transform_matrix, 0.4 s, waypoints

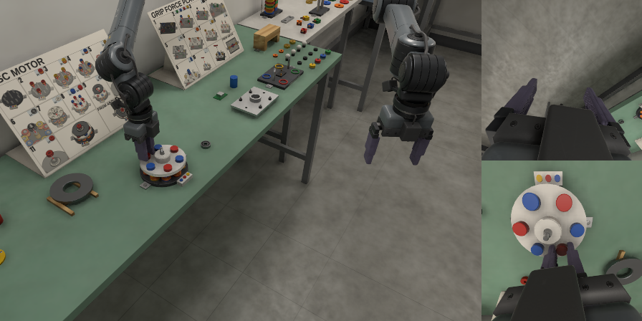R 378 -436 63, 0 0 -100, 92 -39 0, 23. L 570 169 228, 0 0 -100, 0 -100 0, 94. Base. Camera 1244 -185 788, -76 2 -65, 0 100 3
right matrix: 0.386 0.922 -0.002 0.378 0.922 -0.386 -0.002 -0.436 -0.002 -0.001 -1.000 0.063; gripper: 0.023
left matrix: 1.000 0.000 0.000 0.570 0.000 -1.000 0.000 0.169 0.000 0.000 -1.000 0.228; gripper: 0.094
base: 0.000 0.000 0.000

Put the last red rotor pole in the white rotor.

right matrix: 0.387 0.922 -0.001 0.378 0.922 -0.387 -0.002 -0.436 -0.002 0.000 -1.000 0.063; gripper: 0.038
